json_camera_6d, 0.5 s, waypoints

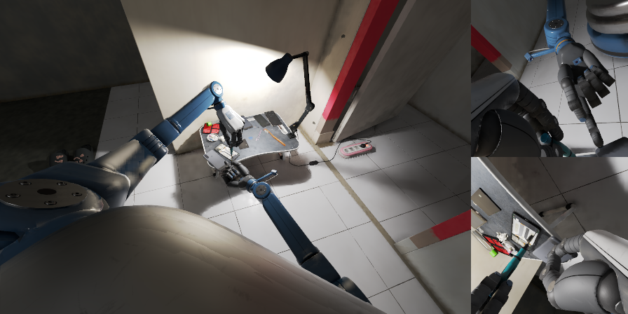R -44 8 977, -62 -77 16, -25 39 89, 0, tips 46 111 135, 41 156 173, 7 57 91, -14 54 83, -31 53 78. L -25 -73 1017, 2 68 74, -75 -48 46, 4, tips 21 -55 176, 33 -78 178, 9 -82 178, -14 -61 79, -32 -60 72. Camera 1115, 0 -65 -76
{"right": {"position": [-0.044, 0.008, 0.977], "rotation": [0.743, -0.511, 0.432, -0.251, 0.386, 0.888], "gripper": 0.000, "thumb": [0.046, 0.111, 0.135], "index": [0.041, 0.156, 0.173], "middle": [0.007, 0.057, 0.091], "ring": [-0.014, 0.054, 0.083], "little": [-0.031, 0.053, 0.078]}, "left": {"position": [-0.025, -0.073, 1.017], "rotation": [-0.658, 0.562, -0.501, -0.753, -0.476, 0.455], "gripper": 0.004, "thumb": [0.021, -0.055, 0.176], "index": [0.033, -0.078, 0.178], "middle": [0.009, -0.082, 0.178], "ring": [-0.014, -0.061, 0.079], "little": [-0.032, -0.060, 0.072]}}

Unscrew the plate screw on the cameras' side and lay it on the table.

{"right": {"position": [-0.044, 0.008, 0.977], "rotation": [0.743, -0.511, 0.432, -0.251, 0.386, 0.888], "gripper": 0.000, "thumb": [0.046, 0.112, 0.135], "index": [0.041, 0.156, 0.172], "middle": [0.007, 0.057, 0.090], "ring": [-0.014, 0.054, 0.083], "little": [-0.031, 0.053, 0.077]}, "left": {"position": [-0.027, -0.070, 1.018], "rotation": [-0.172, 0.743, -0.646, -0.984, -0.099, 0.148], "gripper": 0.000, "thumb": [0.023, -0.068, 0.172], "index": [0.031, -0.072, 0.176], "middle": [0.009, -0.072, 0.174], "ring": [-0.014, -0.061, 0.079], "little": [-0.031, -0.060, 0.072]}}
